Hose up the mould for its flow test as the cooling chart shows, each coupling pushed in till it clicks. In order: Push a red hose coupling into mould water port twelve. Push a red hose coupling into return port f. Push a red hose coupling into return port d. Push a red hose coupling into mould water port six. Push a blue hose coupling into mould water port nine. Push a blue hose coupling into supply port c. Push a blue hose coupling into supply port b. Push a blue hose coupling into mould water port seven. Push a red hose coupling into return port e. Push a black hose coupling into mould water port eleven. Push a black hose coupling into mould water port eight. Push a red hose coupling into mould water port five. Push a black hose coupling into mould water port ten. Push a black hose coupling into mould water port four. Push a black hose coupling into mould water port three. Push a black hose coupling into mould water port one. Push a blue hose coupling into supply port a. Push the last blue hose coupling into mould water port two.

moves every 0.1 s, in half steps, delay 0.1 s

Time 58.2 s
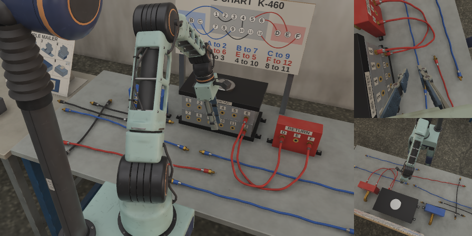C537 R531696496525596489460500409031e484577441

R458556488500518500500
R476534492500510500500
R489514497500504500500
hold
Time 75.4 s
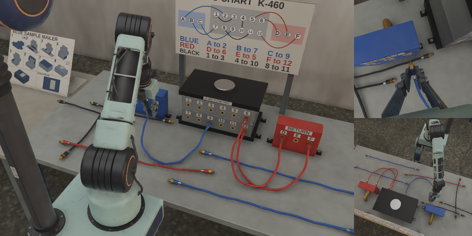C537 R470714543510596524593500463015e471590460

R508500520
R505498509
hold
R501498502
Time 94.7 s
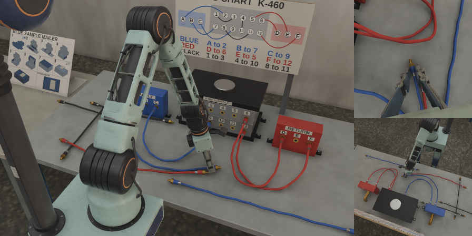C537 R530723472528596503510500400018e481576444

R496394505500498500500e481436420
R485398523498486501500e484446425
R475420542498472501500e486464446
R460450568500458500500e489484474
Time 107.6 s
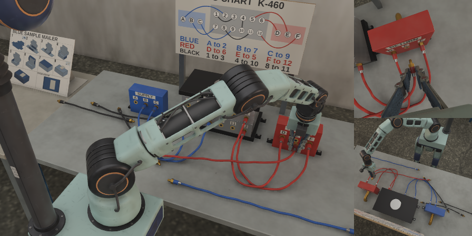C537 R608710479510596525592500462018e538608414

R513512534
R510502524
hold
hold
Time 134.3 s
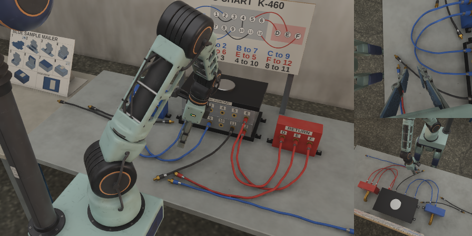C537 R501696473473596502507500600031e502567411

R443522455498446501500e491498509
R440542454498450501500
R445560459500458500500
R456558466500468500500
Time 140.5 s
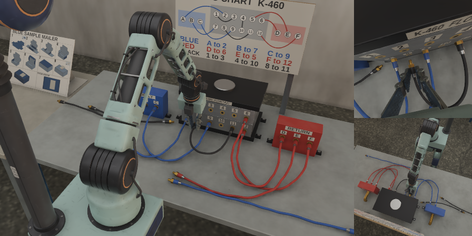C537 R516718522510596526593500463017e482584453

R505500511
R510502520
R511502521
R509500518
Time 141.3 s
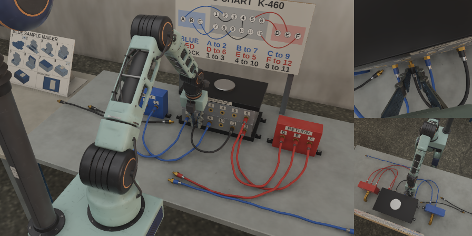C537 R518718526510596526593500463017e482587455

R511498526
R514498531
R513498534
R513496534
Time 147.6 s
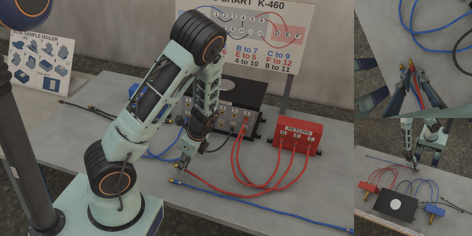C537 R505711462477596516555499583018e506568409

R528414524499524503500
R546444542499538503500
R560470552500548500500
R568484557500552500500
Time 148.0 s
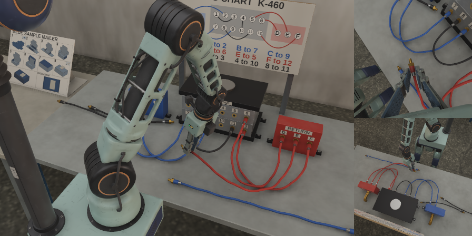C537 R514698469481596521575500566018e498563407

R570484561500554500500
R566486558501554497500
R566486558501556497500
R562486556501556497500
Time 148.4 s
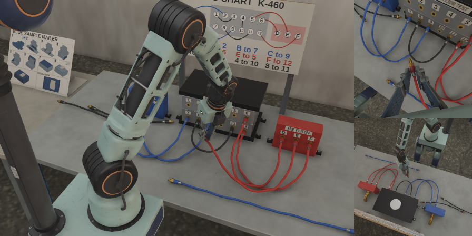C537 R528695482491596526595500531018e499566414

R562486556499554498500
R565484557500554500500
R565488557502554499500
R557500549501550497500
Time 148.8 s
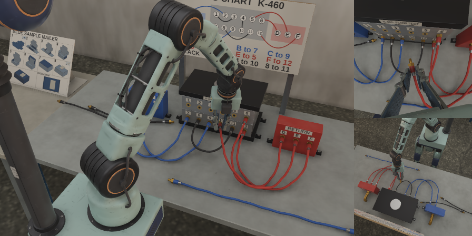C537 R542692494502596528600501491018e498569423

R545516544501546497500
R531536538499534498500
R522546534499522498500
R516532535501512497500
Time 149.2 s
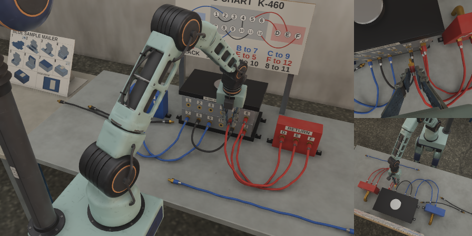C537 R550699503509596525594500465018e499576434

R511510535
R506500521
hold
hold
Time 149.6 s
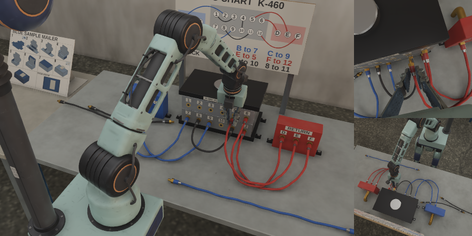C537 R551700508511596525593499463018e499579438

R499498498
hold
hold
R502500508
R505500518500498500500
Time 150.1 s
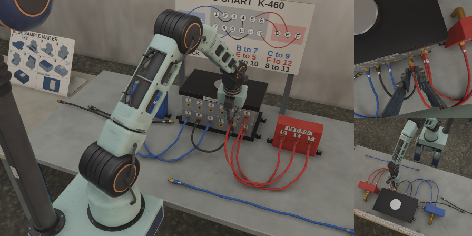C537 R551700508511596526593499463018e500579438

R506502521
R507502519
R504500512
hold
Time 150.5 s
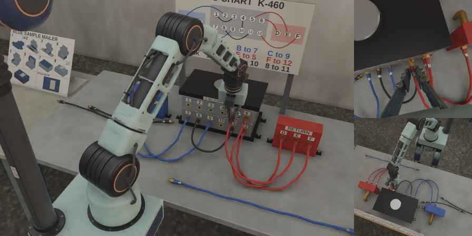C537 R553701512510596525593500464018e500582440

hold
R506498515
R509498527
R510498533
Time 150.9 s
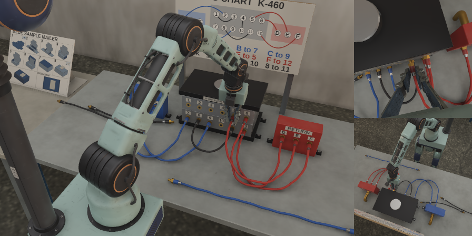C537 R553700513510596525593500464018e501583441

R511498535
R513496534
R508496525
R504496516
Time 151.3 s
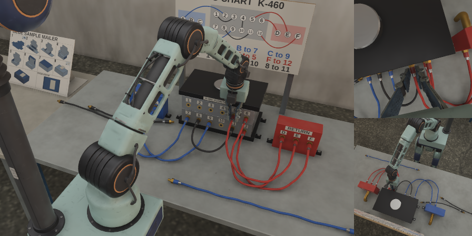C537 R554701515509597523593500463018e501586443

R499496507
R498494501
R496494497
R496494497
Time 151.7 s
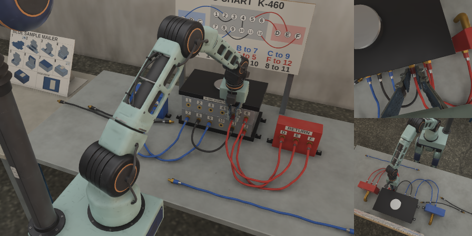C537 R554701515511596525593499463018e501584442

hold
R496494497
hold
R496494497501498502514
R496494497501500502513
hold
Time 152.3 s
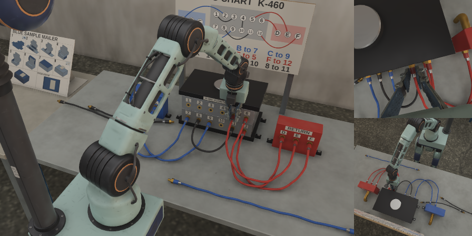C537 R554701515510596525593500464020e501584441

hold
R499498498
R497480490
R488458486
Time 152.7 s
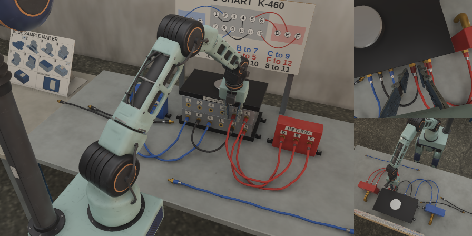C537 R553699515510596526593500463031e500582440

R462450488499512498500
R430458495499526498500
R405474508500540500500
R395492518498548501500
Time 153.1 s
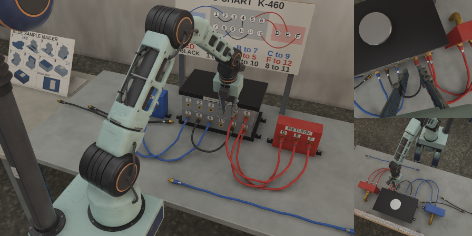C537 R543690513514596525587500451031e487573438

R390502523498550501500
R388504526500552500500
R389500525500552500500
R387500529498552501500
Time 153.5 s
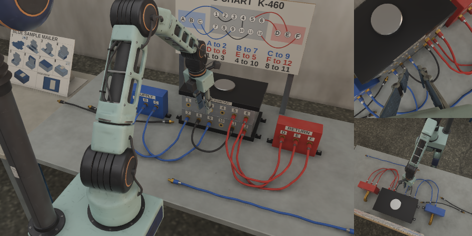C537 R519690518522596518563500422031e466573444

R383500531498552501500
R381504527500552500500
R385504525500552500500
R389502525500552500500
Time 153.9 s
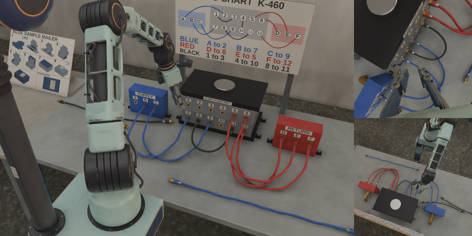C537 R493690524527596508528500404031e447578449

R388502526500552500500
R382502525500552500500
R382502524500552500500
R387506524500552500500
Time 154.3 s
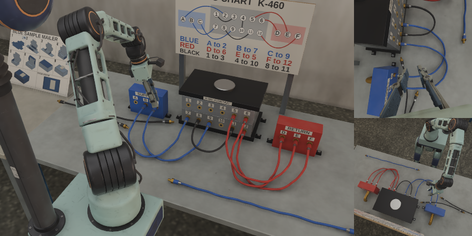C537 R468690530528596497489500401031e432588454

R394526525500548500500
R403550525500542500500
R421574521501534502500
R440588515501528502500
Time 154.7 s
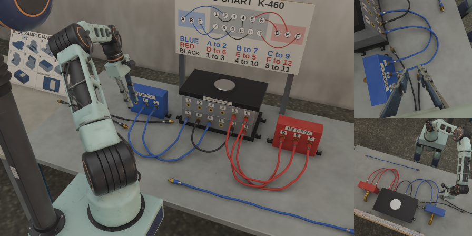C537 R445698536526596487457500410031e425604461

R463574510501520502500
R475554508501512502500
R489524505
R496508502
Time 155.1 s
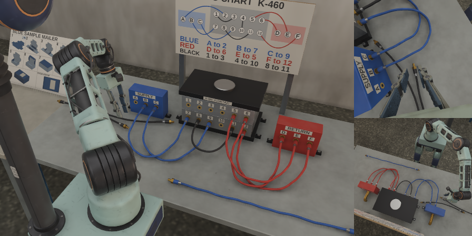C537 R438712538524596484445500416031e424615465

R500500500501500502500
R500500500
R498502501
R495518503500502500500
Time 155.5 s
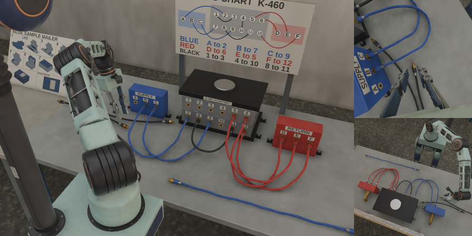C537 R438712538523596484445500416031e424614465

R490538503499504498500
R491556505498504496500
R492562506498504496500
R496552505
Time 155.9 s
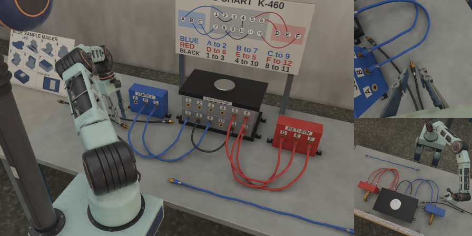C537 R436721539524595483443500418031e424625468

R497536504
R498518501
hold
R498508501500500500490
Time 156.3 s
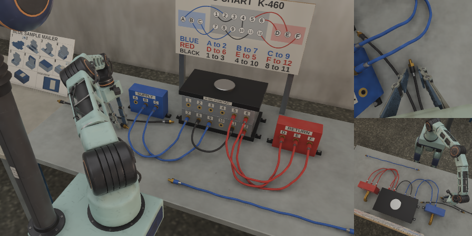C537 R435727539525595482442500418031e424628469

R498508501500500500490
R498508501500500500490
R500506500500500500478
hold
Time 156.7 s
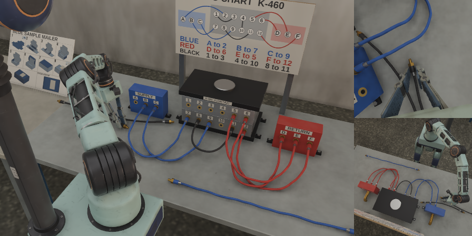C537 R435727539525595482442500418019e424628469

hold
hold
hold
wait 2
R499480498
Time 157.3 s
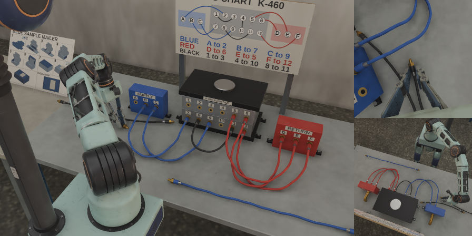C537 R435727539525595482442500418018e424628469

R495448494
R493410481e480430474
R500392464e476410463
R532410441499494498500
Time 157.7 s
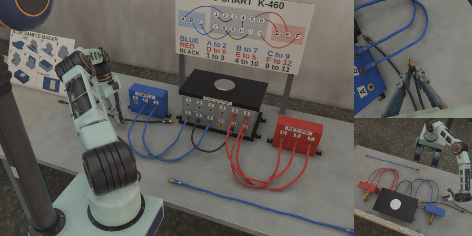C537 R433714537524596483443500418018e420613463

R573446418497488499500
R581476409498486501500
R582494406497486499500
R583504408496484497500
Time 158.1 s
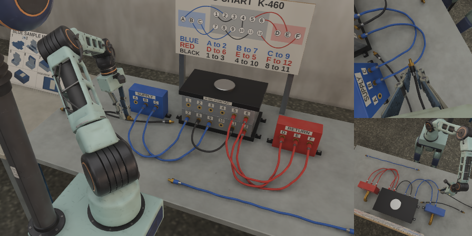C537 R448704519525596486450500414018e421591451

R583506408499484498500
R580504407499484498500
R579500405499484498500
R581498409497484499500
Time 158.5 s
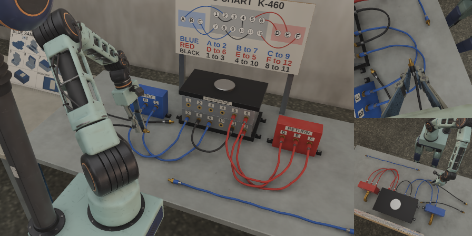C537 R465705499527596489461500408018e427578442

R586498409497486499500
R587498406500486500500
R582494406500484500500
R584492405497484499500
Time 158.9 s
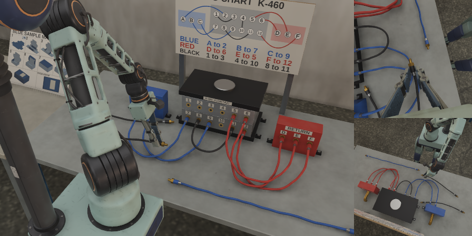C537 R483704479528596492472501404018e437568434

R591492410497482499500
R590492443500472500500
R586488483500460500500
R572482531499450498500
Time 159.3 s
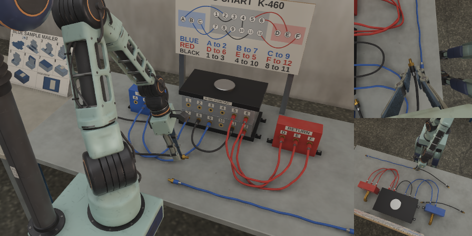C537 R502702463529596498490501400018e451562428

R560478564499444498500
R555478577500444500500
R555480577500444500500
R558478578501442502500
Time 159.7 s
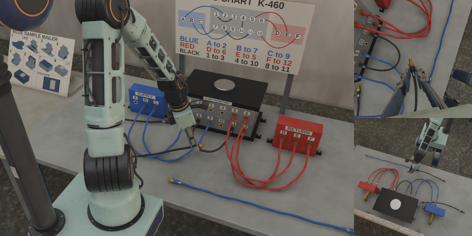C537 R516698476528596508531499405018e464562429

R556478579501440502500
R555478582501440502500
R554480583500442500500
R551496577501444502500
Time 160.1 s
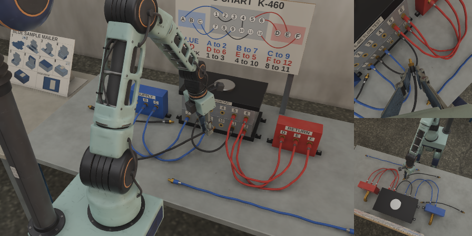C537 R528694493521596518569499427018e479565430

R545520567503446501500
R532566544503458501500
R516604523502472499500
R507606519502480499500
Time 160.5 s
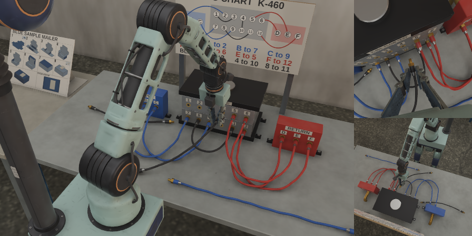C537 R537702505512596524589500455018e495576437

R504582521502486499500
R506544529
R507518532500498500500
R506502521
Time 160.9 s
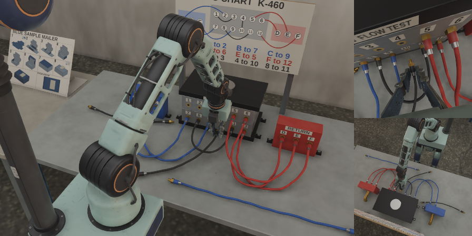C537 R539717511510596526593500463018e501585443

R502500508
hold
hold
hold
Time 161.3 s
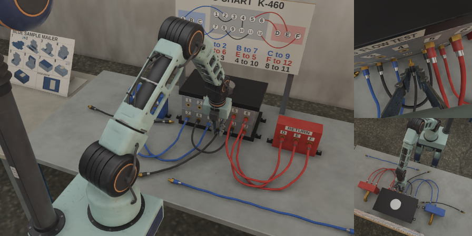C537 R539717513510596526593500463018e501586444

R504500507500498500500
R508500516
R510500520500498500500
R508498520
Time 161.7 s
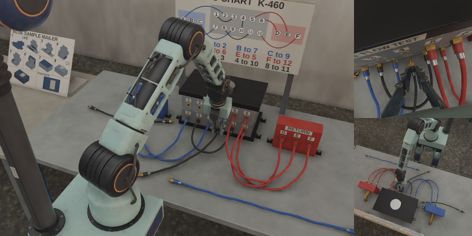C537 R540717515510596526593500464018e502588445

R504498512
hold
hold
R506498515
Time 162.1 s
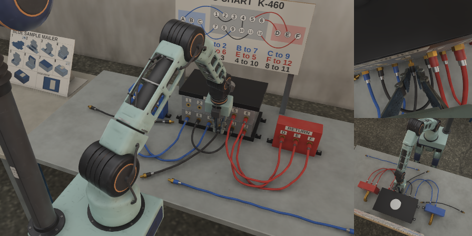C537 R541717516510596526593500464018e502588445

R511496526
R512498532
R513498534
R513496534
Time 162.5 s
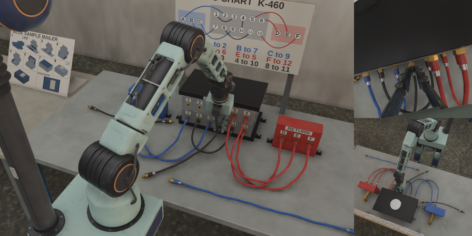C537 R542717519509597523593500464018e503591448

hold
R506494515
R501494506
R498494501
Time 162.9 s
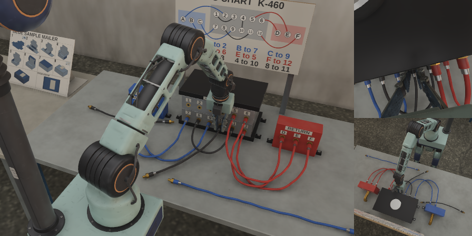C537 R542717520509597524593500464018e502591448

R495494496
R495494496
hold
hold
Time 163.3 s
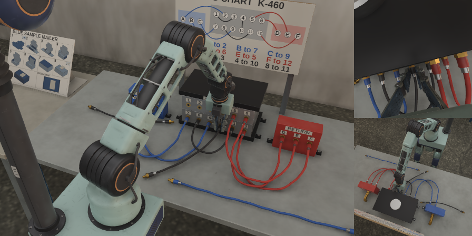C537 R542717520510596526593500464018e502590447

R495494496500500500514
R495494496500500500513
hold
hold
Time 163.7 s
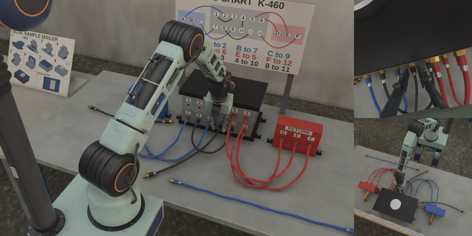C537 R541716519510596526593500464031e502589447

R501488497
R501462493
R498430487
R494402483500498500500
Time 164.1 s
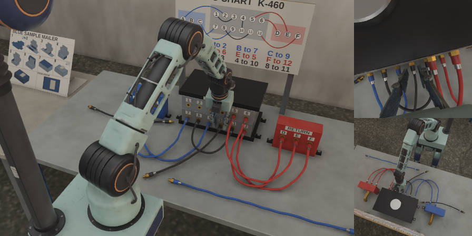C537 R542708518510596526593500464031e500584443

R483400475500490500500
R467420467500474500500
R456452462498458501500
R448480459498448501500
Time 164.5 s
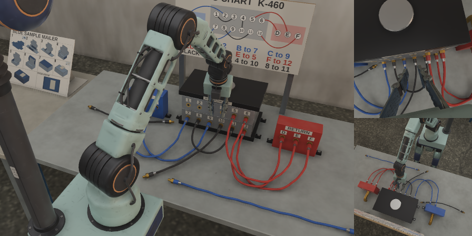C537 R535691511506596528598499481031e496572431

R442498458499444503500
R440504457499444503500
R442502458498444501500
R444500457498442501500
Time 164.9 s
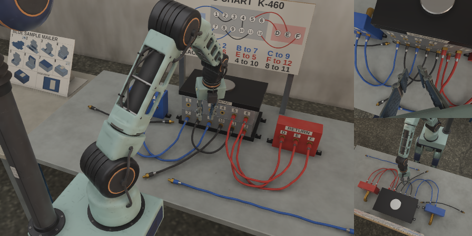C537 R523691502494596527597499523031e498568422

R447500458499442503500
R449502458499444503500
R449502458500444500500
R449502458500444500500
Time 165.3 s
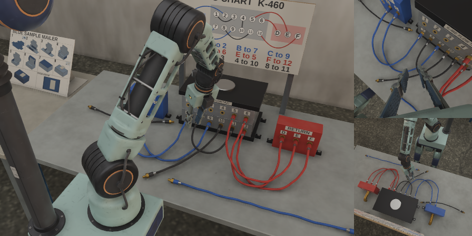C537 R511691493483596522579499562031e499566415

R446502456498442501500
R447502458498442501500
R448502459499444503500
R448500459499444503500
